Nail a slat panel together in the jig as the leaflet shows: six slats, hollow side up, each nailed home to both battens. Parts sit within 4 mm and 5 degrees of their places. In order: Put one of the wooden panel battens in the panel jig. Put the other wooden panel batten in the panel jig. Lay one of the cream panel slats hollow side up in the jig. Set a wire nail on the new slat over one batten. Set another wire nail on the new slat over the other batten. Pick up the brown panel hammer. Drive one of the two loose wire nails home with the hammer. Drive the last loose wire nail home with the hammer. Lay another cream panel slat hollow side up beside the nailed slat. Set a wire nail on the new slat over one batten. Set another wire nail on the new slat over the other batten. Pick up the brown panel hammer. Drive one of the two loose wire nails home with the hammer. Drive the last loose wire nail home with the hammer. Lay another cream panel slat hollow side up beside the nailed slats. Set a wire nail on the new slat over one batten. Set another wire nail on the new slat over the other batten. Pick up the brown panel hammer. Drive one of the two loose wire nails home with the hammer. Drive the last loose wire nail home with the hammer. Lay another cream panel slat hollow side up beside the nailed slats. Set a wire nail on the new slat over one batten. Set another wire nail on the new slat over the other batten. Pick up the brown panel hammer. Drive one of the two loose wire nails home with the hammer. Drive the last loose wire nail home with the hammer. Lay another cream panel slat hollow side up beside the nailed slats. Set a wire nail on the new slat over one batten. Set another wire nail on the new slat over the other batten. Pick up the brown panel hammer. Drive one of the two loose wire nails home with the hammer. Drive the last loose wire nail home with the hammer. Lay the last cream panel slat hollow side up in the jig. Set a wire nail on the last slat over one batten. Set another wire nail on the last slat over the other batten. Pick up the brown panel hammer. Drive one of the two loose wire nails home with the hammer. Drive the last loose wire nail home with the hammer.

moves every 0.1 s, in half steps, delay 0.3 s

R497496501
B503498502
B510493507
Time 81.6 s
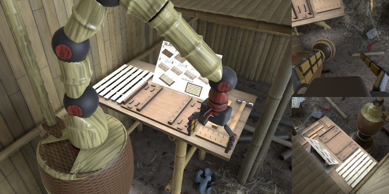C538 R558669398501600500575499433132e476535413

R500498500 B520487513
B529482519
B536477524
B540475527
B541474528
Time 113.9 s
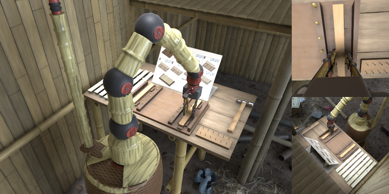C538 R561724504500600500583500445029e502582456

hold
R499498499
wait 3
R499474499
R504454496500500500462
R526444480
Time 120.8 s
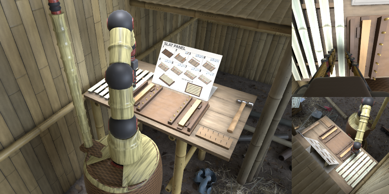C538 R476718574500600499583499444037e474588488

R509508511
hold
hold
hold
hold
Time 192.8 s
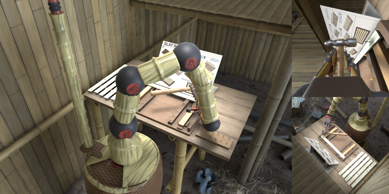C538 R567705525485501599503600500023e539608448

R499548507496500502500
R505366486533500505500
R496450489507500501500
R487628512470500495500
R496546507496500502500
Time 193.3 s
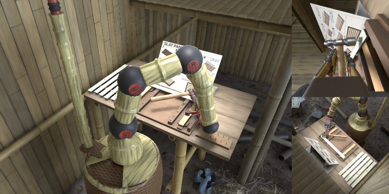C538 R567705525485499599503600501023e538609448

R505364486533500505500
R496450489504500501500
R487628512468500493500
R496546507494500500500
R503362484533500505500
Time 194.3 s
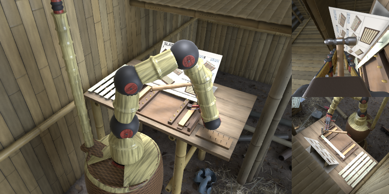C538 R567694523486494599502600506023e533603446

R487628512468500493500
R496546507494500500500
R503364484532500507500
R496448489504500501500
R487628512470500492500
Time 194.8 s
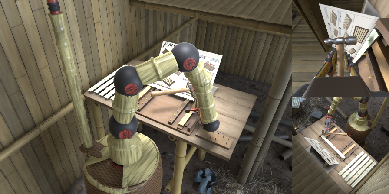C538 R566706525485501599503600499023e538609448

R496546507497500500500
R503364484532500507500
R496448489503500500500
R487626512467500492500
R496546507496500502500
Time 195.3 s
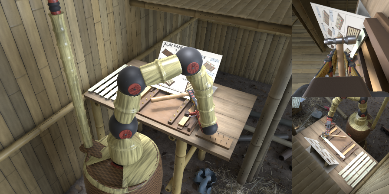C538 R566709525485501599504600500024e539611448

R505364486533500505500
R498448490504500501500
R487628512468498493500
R496546507496500499500
R505364483533500505500
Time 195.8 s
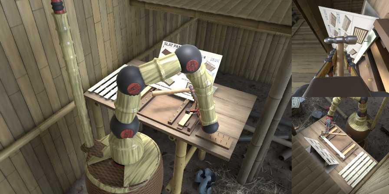C538 R567695524486491599500600509023e534605446

R496448489503500500500
R487626512468498493500
R496544507497500500500
R506342481537500506500
R497312470534500504500
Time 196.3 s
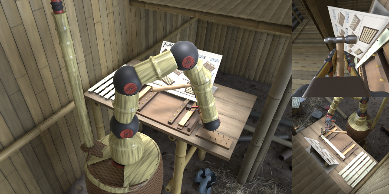C538 R566695523485495599502600506023e533604446

R486410482518498500500
hold
hold
hold
R496492496500500497500
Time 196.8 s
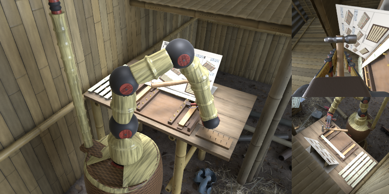C538 R565683521485483598500599517023e530601444

hold
hold
hold
R496494502
R492514506493500499500
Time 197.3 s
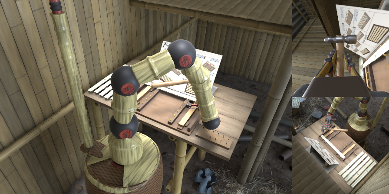C538 R566684521485482597500598518023e531602445

R493626520466502494500
R495708527448502492500
R498552506489502498500
R499358480531500504500
R494448489503500500500
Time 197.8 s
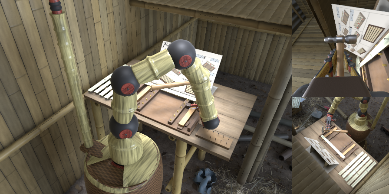C538 R565694523485493599502600507023e532604446

R491630513468500493500
R499548510496500502500
R505364486532500507500
R494450489504500501500
R486628509470500492500
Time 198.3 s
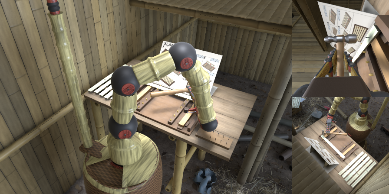C538 R564700524485500599504600500023e535608447

R496548507497500500500
R505364486533500505500
R495450490506498502500
R487630512468498493500
R496548507496500502500
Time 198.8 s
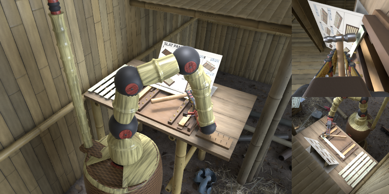C538 R565707525486501599503600500023e536609447

R505364486533500505500
R496448489504500498500
R487628512468500493500
R496548507496500502500
R505364486533500505500
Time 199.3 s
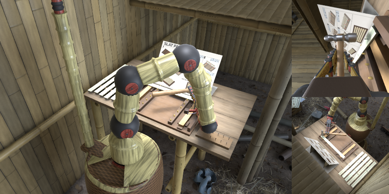C538 R566696524486493599501600507023e532605446

R496450489506500500500
R488628511468500493500
R496546507494500500500
R502364486531500504500
R495448490504498498500
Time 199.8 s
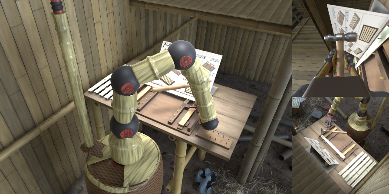C538 R565692523486492599502600509022e531603445

R488628511468498493500
R498548509496500502500
R505342483537500506500
R495312472536498505500
R486412482520498499500
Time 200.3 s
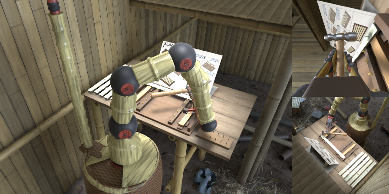C538 R563701523485500599504600500022e535609447

hold
R504502504
hold
hold
R494492498
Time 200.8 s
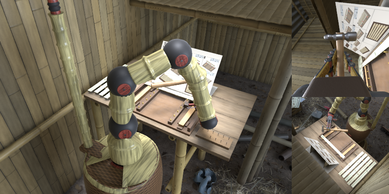C538 R563684522485484598500599517022e528602445

hold
hold
hold
R507498498496496496500
R518500495488492492500
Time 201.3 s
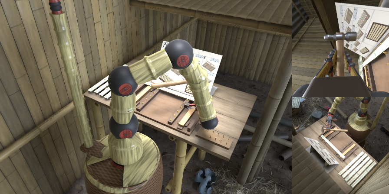C538 R563684522485484598500599517022e528602444

R533502489480490490500
R543504487474488487500
R547506486472484486500
R550506486471484485500
R550506486471484485500
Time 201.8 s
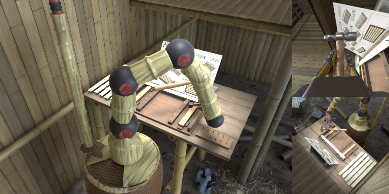C538 R566685521481490598503599511022e529600443

R550506486472484483500
R550506486472484483500
R550506486471486485500
R550506486471486485500
R549506484472484483500
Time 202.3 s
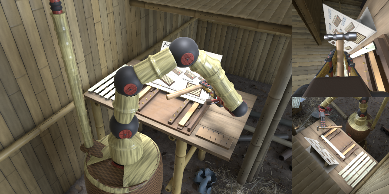C538 R581688517465522591517597483022e533598442

R551506484472484483500
R550506486471484485500
R549508487471484485500
R549510490472484483500
R549510493472484483500
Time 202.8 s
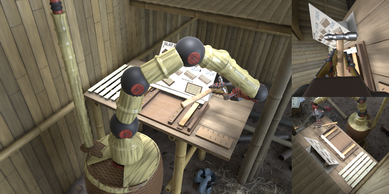C538 R594691513458547577532588464022e538599445

R548512494472484483500
R549514498473486482500
R548518503475486480500
R551522505476488476500
R555526511477488472500
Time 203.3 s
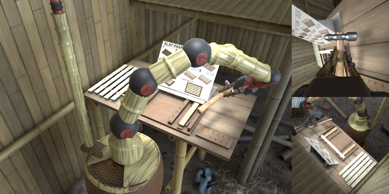C538 R609695510456571554549570448022e546604451

R555528516478490470500
R552530522478490470500
R551532524480488472500
R551534524480488472500
R551534524478488470500
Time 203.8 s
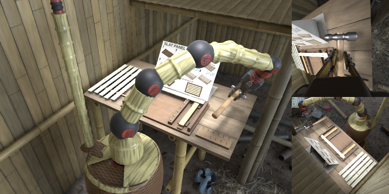C538 R625703512469591528569542441022e551609460

R548536524478488470500
R542544521483490474500
R532554518487492478500
R519560509492496488500
R503558503
